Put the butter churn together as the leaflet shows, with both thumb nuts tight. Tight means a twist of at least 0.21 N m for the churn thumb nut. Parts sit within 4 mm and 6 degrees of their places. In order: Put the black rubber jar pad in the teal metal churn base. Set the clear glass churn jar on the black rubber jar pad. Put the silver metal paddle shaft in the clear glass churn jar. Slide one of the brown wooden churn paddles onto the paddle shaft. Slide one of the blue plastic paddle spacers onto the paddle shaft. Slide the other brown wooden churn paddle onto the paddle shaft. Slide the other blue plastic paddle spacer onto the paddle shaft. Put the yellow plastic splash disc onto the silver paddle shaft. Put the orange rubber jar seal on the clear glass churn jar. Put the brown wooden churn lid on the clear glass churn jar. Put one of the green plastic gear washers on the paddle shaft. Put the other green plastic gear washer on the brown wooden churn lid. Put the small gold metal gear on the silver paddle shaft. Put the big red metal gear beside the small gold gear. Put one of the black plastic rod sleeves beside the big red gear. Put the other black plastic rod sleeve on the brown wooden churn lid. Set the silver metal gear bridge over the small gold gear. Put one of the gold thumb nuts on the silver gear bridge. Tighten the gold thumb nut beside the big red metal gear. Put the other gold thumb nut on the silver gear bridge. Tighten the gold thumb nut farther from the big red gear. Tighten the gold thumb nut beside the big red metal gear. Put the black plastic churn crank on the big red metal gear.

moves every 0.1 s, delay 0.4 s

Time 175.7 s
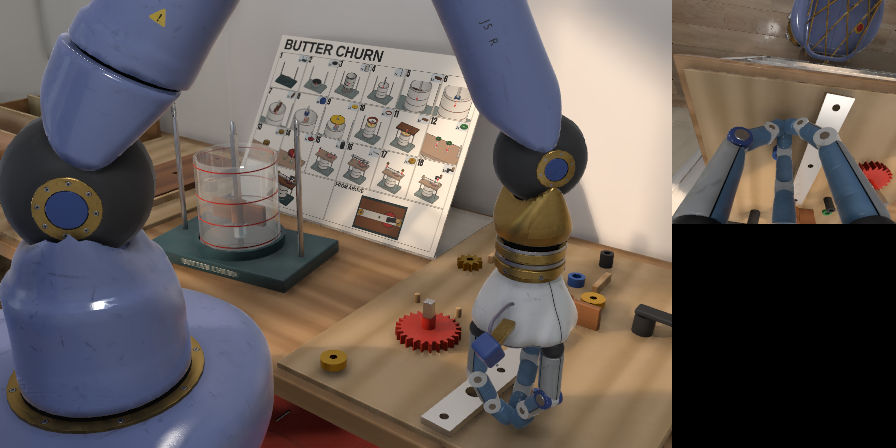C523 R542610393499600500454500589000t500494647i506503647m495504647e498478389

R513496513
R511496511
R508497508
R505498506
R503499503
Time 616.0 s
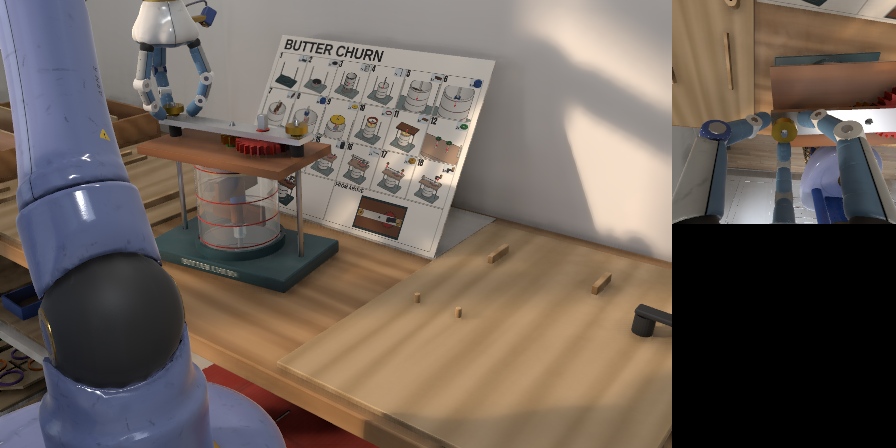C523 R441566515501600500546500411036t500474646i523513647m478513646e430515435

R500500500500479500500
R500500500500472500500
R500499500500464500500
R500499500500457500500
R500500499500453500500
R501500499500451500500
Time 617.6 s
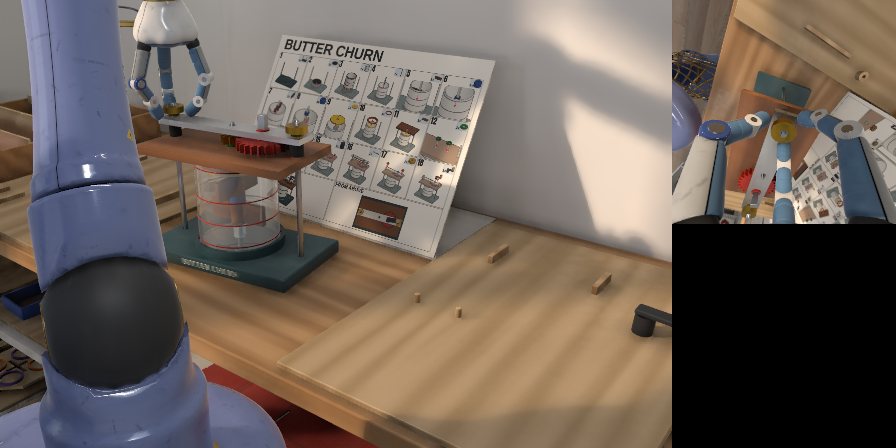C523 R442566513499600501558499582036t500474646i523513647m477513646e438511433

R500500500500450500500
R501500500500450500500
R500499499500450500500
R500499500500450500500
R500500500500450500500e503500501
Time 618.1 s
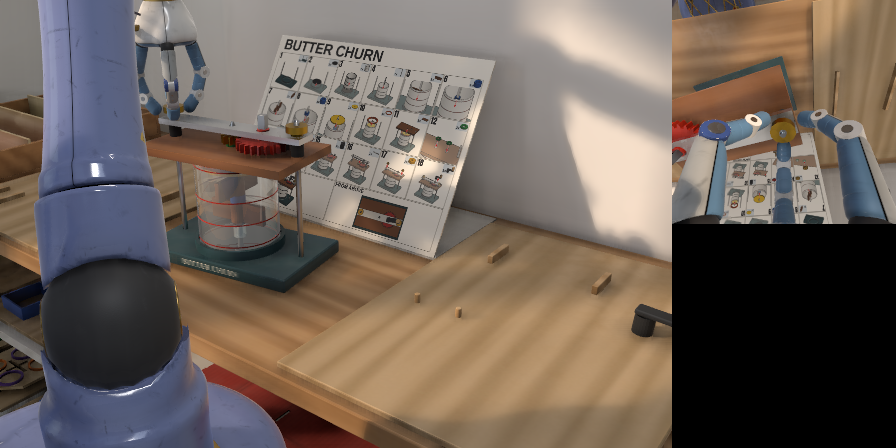C523 R442566513499600500468499595036t500474646i523513647m477513646e442510433

R500500500500450500500
R500500499500450499500
R501500499500450499500
R500500500500450500500
R500500500500450501500
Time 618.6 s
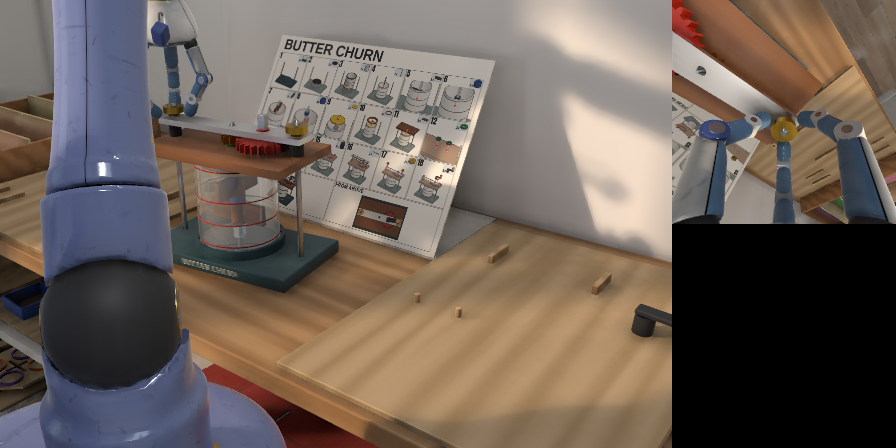C523 R443566514499600499404499529036t500474646i523513647m477513646e446510433

R500500500500452500500
R500499500500455500500
R500500500500461500500
R500500500500468500500
R500500500500476500500
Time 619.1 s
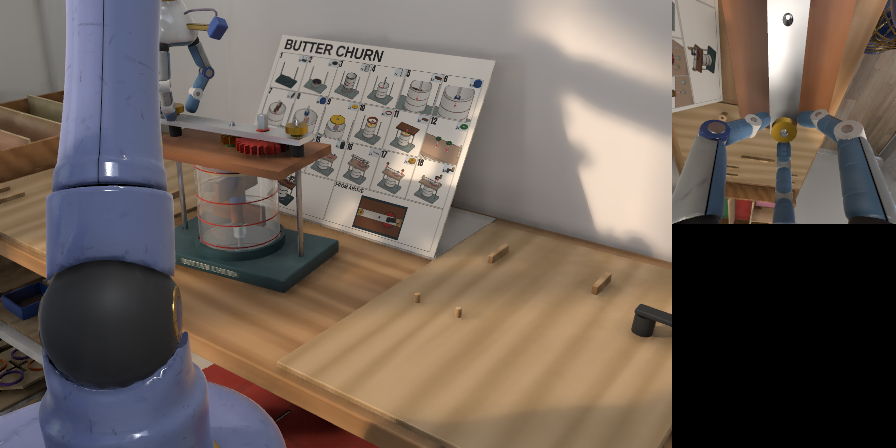C523 R443566515500600499420499439036t500474646i523513647m477513646e449509434

R500499500500483500500
R501499500500491500500
hold
hold
Rt500502500i497498499m502499500
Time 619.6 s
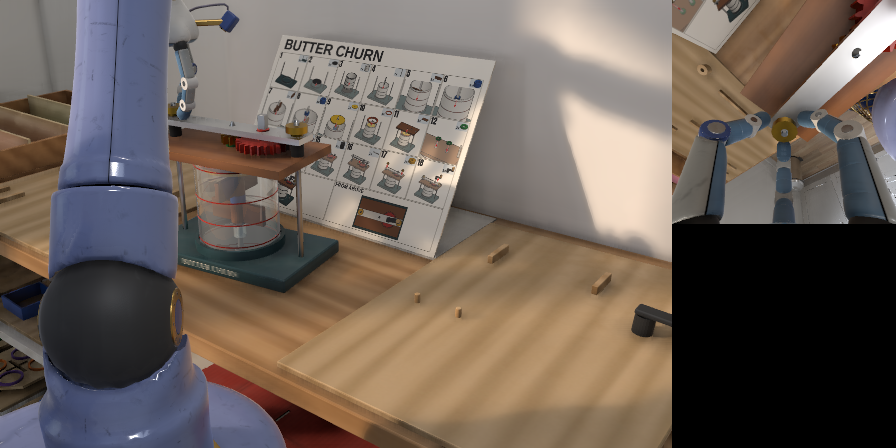C523 R442566515501600499467499405036t500474646i523513647m477513646e452510434

Rt500504500i495497499m504498500
Rt500504500i495498500
Rt500504500i496498500m504498500
Rt500504500i499500500m504498500
Rt500504500i501500500m500501500
Rt500504500m499500500
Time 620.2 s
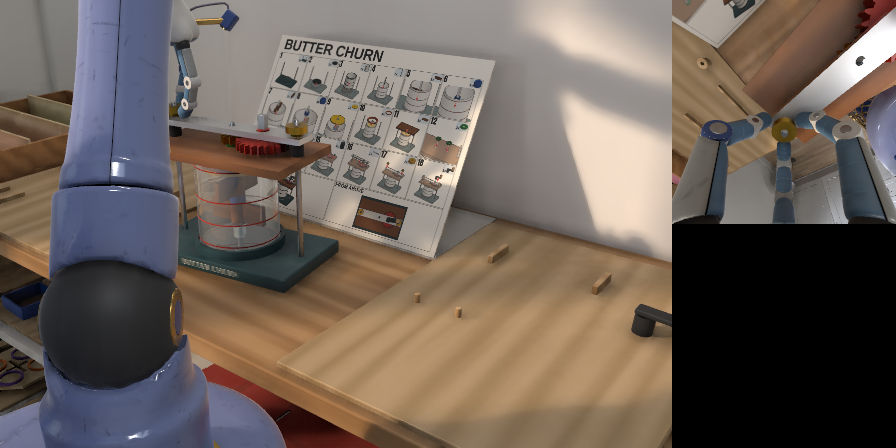C523 R442565515501600499475499403031t500476646i520511646m480512646e452510434

Rt500502499i495497498m504497498
Rt500505497i490495496m509494496
Rt500507496i487493494m513492494
hold
R500500500i489494495m511494495
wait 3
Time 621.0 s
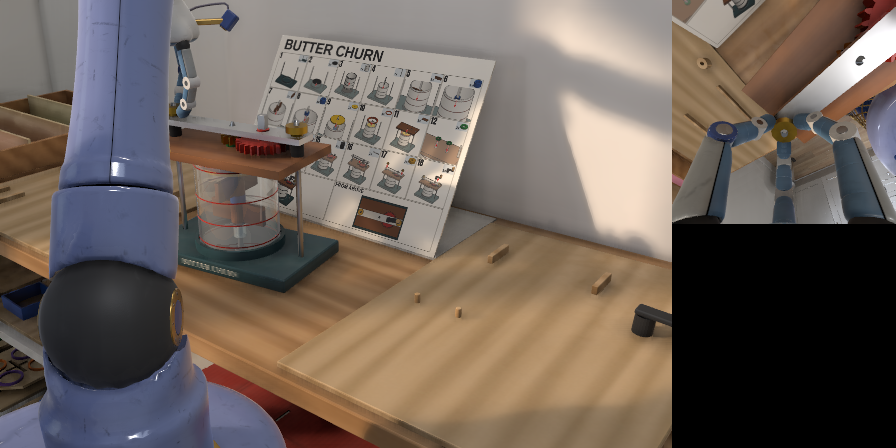C523 R442566515501600499475499403024t500481646i518510646m483510646e452510434

hold
R500500500500506500500e496499498
R500500500500512500500e495499498
R500500500500519500500e496500499
R500500500500525500500m509492495
R500500500500532500500t500505498i493497497m506494497
R500500500500537500500i492497497
R500500500500539500500
R500500500500540500500t500507497i491496496m508493496
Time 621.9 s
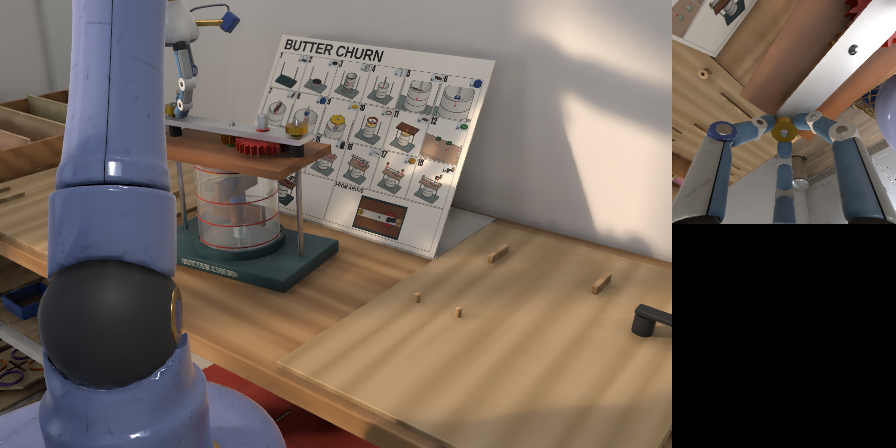C523 R442566515500600499459499409024t500481646i518510646m483511646e451509434

R500500500500541500500i490495496m509493495
R500500500500541500500t500508497i489495496m510492495
R500500500500541500500
R500500500500541500500
R500500500500541500500
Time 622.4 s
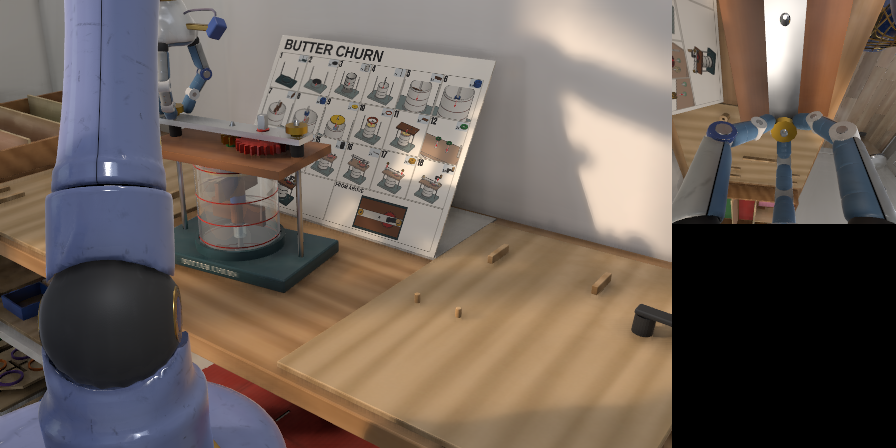C523 R443566515500600499410499456024t500480646i518510646m483510646e449509433

R500500500500541500500
R500500500500540500500e491502500
R500500500500540500500
R500500500500541500500
R500500500500541500500
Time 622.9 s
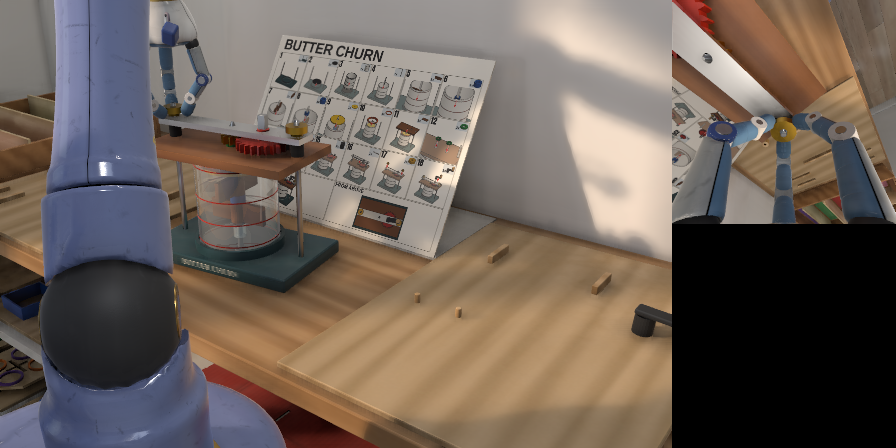C523 R443566514499600500405499531024t500480646i518509646m483509646e446509433

R500500500500541500500
R500500500500541500500
R500500500500541500500
R500500500500541500500
R500500500500541500500
